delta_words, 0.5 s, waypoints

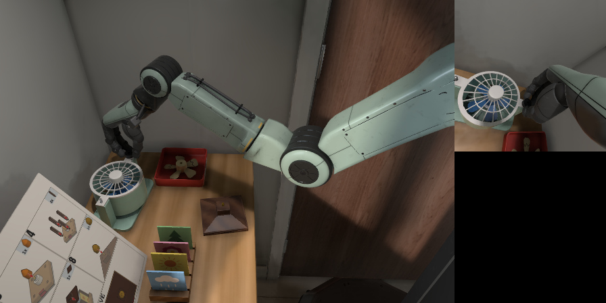R -257 564 661, 0 100 0, -91 0 41, 13, tips 18 36 149, 31 72 150, 8 65 149, -13 52 67. Base. Camera 1426, 0 65 76, 100 0 0

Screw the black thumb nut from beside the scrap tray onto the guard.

R left 1 near 1 cw 11 close 13t505507498i499497499m500498499r500500500 B500500500
